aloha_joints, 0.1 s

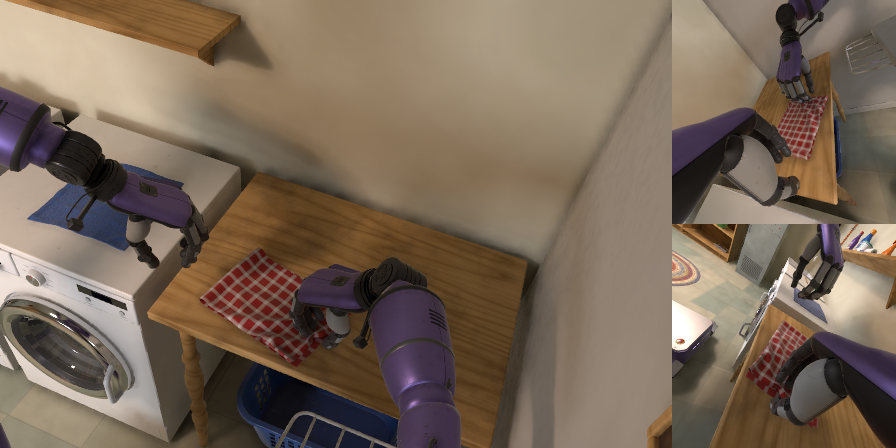R joints 96 66 -98 91 124 -61 -63, 737 -483 37, 1 2 -100, 24 97 2, 34, tips 26 52 218, 37 113 219, 7 112 219, -22 112 213, -48 115 191. L joints 127 12 -122 101 97 -30 34, 708 -103 155, 0 0 -100, -57 82 0, 47, tips 26 -46 217, 37 -118 219, 7 -118 219, -22 -120 213, -48 -123 191. Torso joints 382. Camera -43 -713 1222, 68 19 -70, 36 -93 9
[2.224, 0.213, -2.121, 1.763, 1.697, -0.524, 0.590, 0.28, 0.026, -0.046, 0.217, 0.037, -0.118, 0.219, 0.007, -0.118, 0.219, -0.022, -0.120, 0.213, -0.048, -0.123, 0.191, 1.678, 1.157, -1.714, 1.580, 2.165, -1.064, -1.100, 0.20, 0.026, 0.052, 0.218, 0.037, 0.113, 0.219, 0.007, 0.112, 0.219, -0.022, 0.112, 0.213, -0.048, 0.115, 0.191, 0.382]

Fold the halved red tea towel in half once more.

[2.225, 0.214, -2.122, 1.765, 1.694, -0.522, 0.593, 0.28, 0.026, -0.045, 0.217, 0.037, -0.118, 0.219, 0.007, -0.118, 0.219, -0.022, -0.120, 0.213, -0.048, -0.123, 0.191, 1.695, 1.168, -1.699, 1.591, 2.162, -1.091, -1.081, 0.20, 0.027, 0.052, 0.218, 0.037, 0.112, 0.219, 0.007, 0.111, 0.219, -0.022, 0.112, 0.213, -0.048, 0.115, 0.191, 0.381]
